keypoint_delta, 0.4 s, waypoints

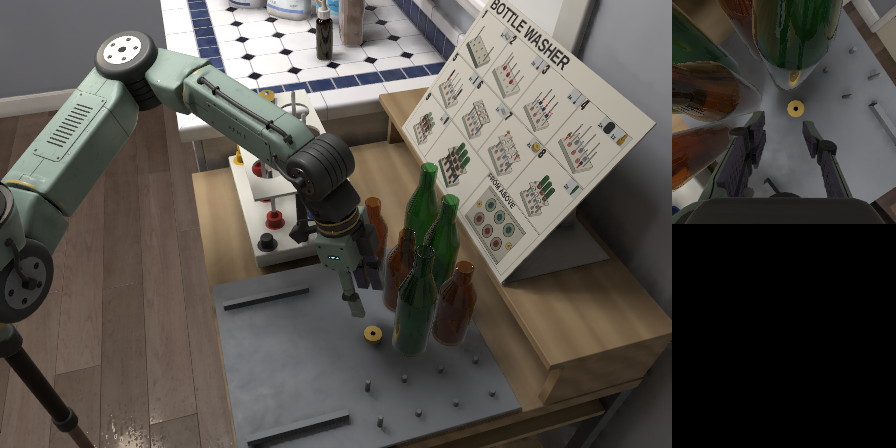R 46 691 544, 26 96 -10, -36 0 -93, 48. Base. Camera 1582, 0 70 71, 100 -1 0

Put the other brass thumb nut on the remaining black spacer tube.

R510543471499498510517498505 B500500500
